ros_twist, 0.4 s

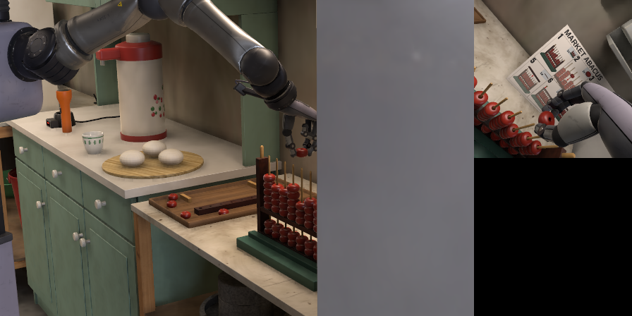R 226 -695 246, 0 0 -100, 91 -42 0, 17, tips 14 23 104, 20 51 105, 5 53 105, -9 36 47. Base. Camera -1053 -1510 628, 77 59 -25, 60 -80 -3

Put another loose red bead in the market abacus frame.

twist: {linear: {x: -0.001, y: 0.000, z: -0.017}, angular: {x: 0.00, y: 0.00, z: 0.00}}
gripper: {position: 0.002}
thumb: {thumb_x: 0.000, thumb_y: 0.000, thumb_z: 0.000}
index: {index_x: 0.000, index_y: 0.000, index_z: 0.000}
middle: {middle_x: 0.000, middle_y: 0.000, middle_z: 0.000}
ring: {ring_x: 0.000, ring_y: 0.000, ring_z: 0.000}
cmd_vel: {linear: {x: 0.000, y: 0.000}, angular: {z: 0.000}}
